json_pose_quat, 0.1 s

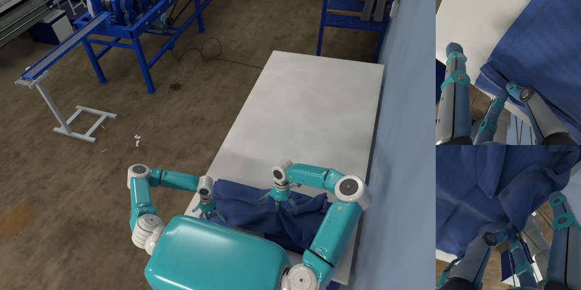R 397 -104 202, -18 1 -98, -98 3 18, 0, tips 0 -5 126, 76 0 121, 0 7 128, -83 0 119. L 342 219 41, -14 0 -99, 99 -2 -14, 0, tips 0 5 126, 82 0 119, 0 -8 125, -85 0 118. Base. Camera -335 -261 1425, 59 32 -74, 37 -92 -11
{"right": {"position": [0.397, -0.104, 0.202], "rotation": [0.060, 0.692, -0.716, -0.066], "gripper": 0.000, "thumb": [0.000, -0.005, 0.126], "index": [0.076, 0.000, 0.121], "middle": [0.000, 0.007, 0.128], "ring": [-0.083, 0.000, 0.119]}, "left": {"position": [0.342, 0.219, 0.041], "rotation": [0.048, -0.712, -0.698, 0.050], "gripper": 0.000, "thumb": [0.000, 0.005, 0.126], "index": [0.082, 0.000, 0.119], "middle": [0.000, -0.008, 0.125], "ring": [-0.085, 0.000, 0.118]}, "base": [0.000, 0.000, 0.000]}

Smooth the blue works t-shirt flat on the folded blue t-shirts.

{"right": {"position": [0.400, -0.104, 0.197], "thumb": [0.000, 0.012, 0.115], "middle": [0.000, -0.018, 0.113], "ring": [-0.084, 0.000, 0.117]}, "left": {"position": [0.346, 0.220, 0.043], "rotation": [0.052, -0.712, -0.698, 0.055], "thumb": [0.000, -0.012, 0.116], "index": [0.085, 0.000, 0.117], "middle": [0.000, 0.014, 0.112], "ring": [-0.086, 0.000, 0.117]}}
